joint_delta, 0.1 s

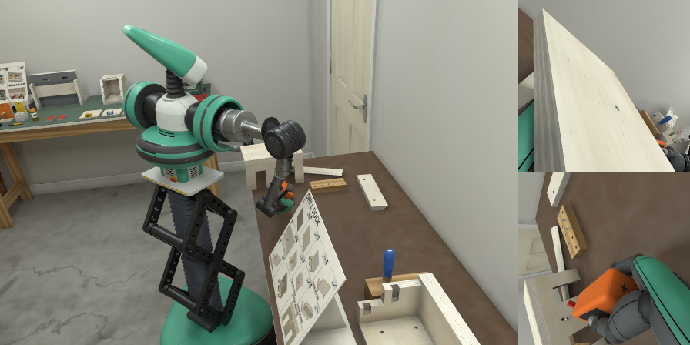R joints 42 104 -127 129 -99 -52 -77, 213 -307 97, 72 69 3, 47 -46 -75, 36, tips 14 22 124, 23 73 125, 7 74 125, -10 43 56, -22 41 51. L joints 34 10 -50 56 129 -65 -19, 393 -123 104, -71 -71 -1, -71 71 -2, 13, tips 14 -30 124, 19 -58 125, 4 -58 125, -13 -59 121, -28 -56 108. Torso joints 354. Base. Camera -924 -1190 971, 66 58 -48, 63 -78 -8

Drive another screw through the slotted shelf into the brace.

R483485528504532501482485t504534488i498481495m499484495r500499500l500500501 L501503497505497504508487t506462482i500516493m501512494r500501500l502505498 T501 B500500500
